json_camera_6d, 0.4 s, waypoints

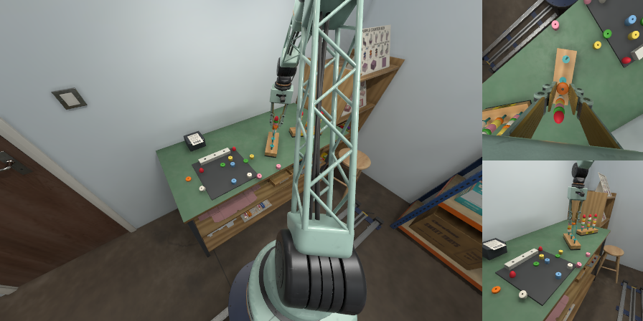R 229 -239 1058, 0 70 72, -98 -16 15, 33. Camera 785, 0 -69 -72
{"arm": {"position": [0.229, -0.239, 1.058], "rotation": [-0.220, 0.701, -0.678, -0.975, -0.157, 0.155], "gripper": 0.033}}

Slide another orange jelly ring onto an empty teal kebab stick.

{"arm": {"position": [0.229, -0.213, 1.086], "rotation": [-0.220, 0.704, -0.675, -0.975, -0.158, 0.154], "gripper": 0.027}}
